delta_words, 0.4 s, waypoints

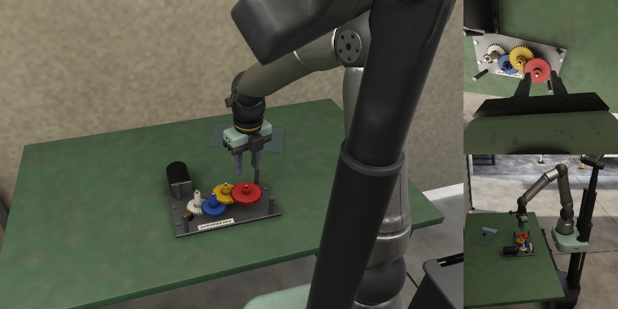R 37 629 750, 0 100 0, 84 0 54, 40. Base. Camera 750, 0 62 79, 100 0 0

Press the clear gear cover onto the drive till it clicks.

R right 5 away 87 ccw 26
